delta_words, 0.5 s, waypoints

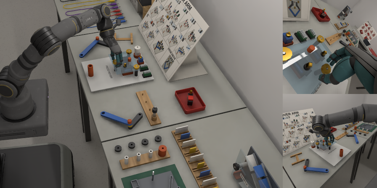R -71 1071 1268, 0 100 -1, 50 0 -87, 37, tips 13 14 104, 18 64 105, 3 63 105. Camera 1134, 3 71 71, 100 -4 0

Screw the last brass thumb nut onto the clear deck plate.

R up 14 away 1 ccw 16 open 1t500500500i500500500m500500500
